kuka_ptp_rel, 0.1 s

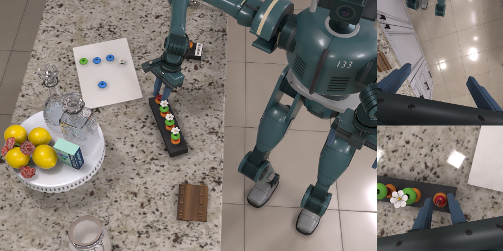R joints 70 96 -66 126 -101 79 48, 378 -425 66, 33 -10 -94, -28 -96 0, 29. L joints 136 35 -99 77 -56 115 -133, 434 207 353, 0 0 -100, 0 100 0, 110. Torso joints 376. Base. Camera 1266 259 1526, -48 -31 -83, -55 84 0

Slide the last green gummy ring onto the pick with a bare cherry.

R: PTP_REL {A1 1.19, A2 0.09, A3 1.91, A4 -1.06, A5 1.75, A6 2.57, A7 -0.81}
L: PTP_REL {A1 -0.02, A2 -0.08, A3 -0.01, A4 -0.07, A5 -0.01, A6 0.00, A7 0.00}
